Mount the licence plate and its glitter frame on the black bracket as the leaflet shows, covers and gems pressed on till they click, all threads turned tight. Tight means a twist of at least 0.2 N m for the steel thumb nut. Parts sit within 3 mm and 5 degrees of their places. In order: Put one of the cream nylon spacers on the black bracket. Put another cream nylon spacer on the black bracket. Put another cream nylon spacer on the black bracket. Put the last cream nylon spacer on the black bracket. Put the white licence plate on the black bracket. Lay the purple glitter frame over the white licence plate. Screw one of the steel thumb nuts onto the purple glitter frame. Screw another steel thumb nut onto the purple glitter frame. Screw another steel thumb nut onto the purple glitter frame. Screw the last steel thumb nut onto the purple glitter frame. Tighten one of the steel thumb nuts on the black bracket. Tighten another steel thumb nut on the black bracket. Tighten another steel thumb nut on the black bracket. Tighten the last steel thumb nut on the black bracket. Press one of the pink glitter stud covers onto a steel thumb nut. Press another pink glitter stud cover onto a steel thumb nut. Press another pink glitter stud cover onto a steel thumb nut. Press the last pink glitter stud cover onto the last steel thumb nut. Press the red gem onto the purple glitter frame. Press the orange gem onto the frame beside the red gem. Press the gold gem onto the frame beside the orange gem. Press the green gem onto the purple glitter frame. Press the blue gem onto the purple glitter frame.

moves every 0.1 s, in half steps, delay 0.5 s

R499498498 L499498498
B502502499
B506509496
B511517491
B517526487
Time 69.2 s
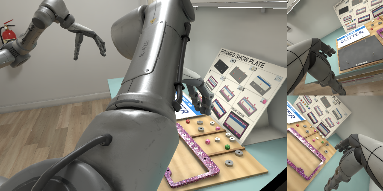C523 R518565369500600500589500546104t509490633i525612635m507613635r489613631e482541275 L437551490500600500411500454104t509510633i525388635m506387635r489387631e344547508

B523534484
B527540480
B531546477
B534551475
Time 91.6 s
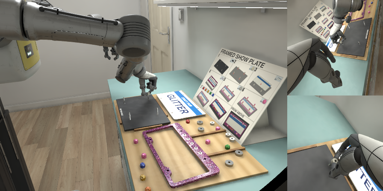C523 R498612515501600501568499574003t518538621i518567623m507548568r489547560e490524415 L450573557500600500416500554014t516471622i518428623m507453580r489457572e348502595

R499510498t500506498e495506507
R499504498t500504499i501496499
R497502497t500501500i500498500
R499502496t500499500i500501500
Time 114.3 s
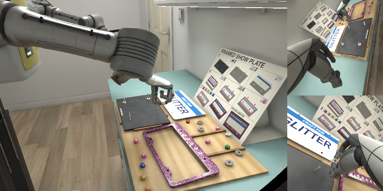C523 R512604468501600500599499517003t518539622i518567623m507549568r489546560e492528378 L450573557500600500416500554014t516471622i518428623m507453580r489457572e348501595

R500500497t500506498
R502506496t500506498
R502514496t500506498
R502516496t500506498
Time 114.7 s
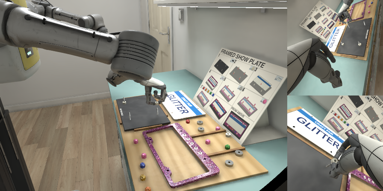C523 R506606472501600500598499522003t518539622i518567623m507549568r489546560e492531381 L450573557500600500416500554014t516471622i518428623m507453580r489457572e348501595

R500512497t500506498
R499508498t500506498
R497506497t500506498
R497506497t500506498
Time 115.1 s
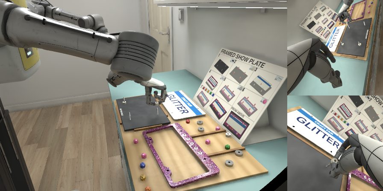C523 R507607472501600500598499522003t518539622i518567623m507549568r489546560e492531380 L450573557500600500416500554014t516471622i518428623m507453580r489457572e348501595

R499506498t500507498
Rt500507498
Rt500506498
Rt500507498
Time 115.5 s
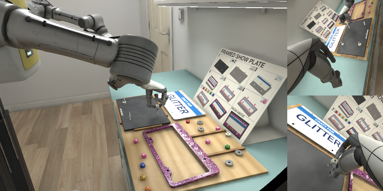C523 R507610472500600500598500522003t518539622i518567623m507549568r489546560e491533381 L450573557500600500416500554014t516471622i518428623m507453580r489457572e348501595

Rt500507498i501493498
R499500496t500507498
R499506496t500507497
R499514498t500506497
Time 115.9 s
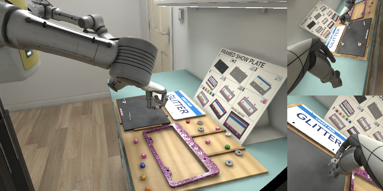C523 R507611472500600500598499522003t518539622i518567623m507549568r489546560e491534381 L450573557500600500416500554014t516471622i518428623m507453580r489457572e348501595

R499522498t500506497
R499526498t500506498e497512508
R499524498t500506498
R499516498t500506498
R497510497t500507498
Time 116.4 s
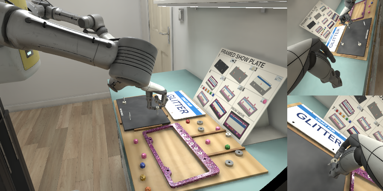C523 R507612472501600500598499522003t518539622i518567624m507549568r489546560e491535380 L450573557500600500416500554014t516471622i518428623m507453580r489457572e348501595

R497506497t500505499i501495498
Rt500502499i500498499
R500500497t500499500i500501500
R500500497
